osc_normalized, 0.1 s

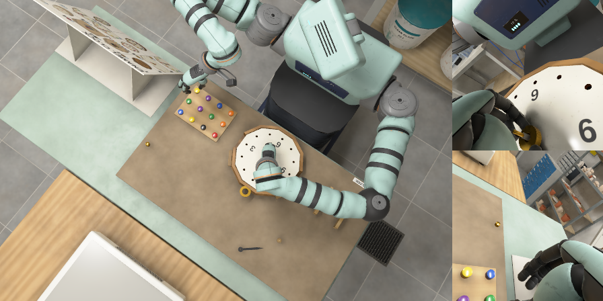R 403 -299 143, 0 0 -100, 76 -65 0, 24, tips 12 21 105, 18 57 105, 3 58 106. L 434 0 44, 0 0 -100, 85 52 0, 12, tips 14 -21 91, 15 -54 92, 5 -36 63. Base. Camera 753 43 1289, -21 -13 -97, -57 82 1

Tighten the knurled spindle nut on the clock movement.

[0.000, 0.000, 0.000, 0.000, 0.000, 0.000, 0.40, 0.000, 0.000, 0.000, 0.000, 0.000, 0.000, 0.000, 0.000, 0.000, -0.002, 0.003, -0.002, 0.003, 0.002, -0.028, 0.78, -0.006, 0.008, -0.006, 0.001, 0.032, -0.004, 0.000, 0.000, 0.000, 0.000, 0.000, 0.000]
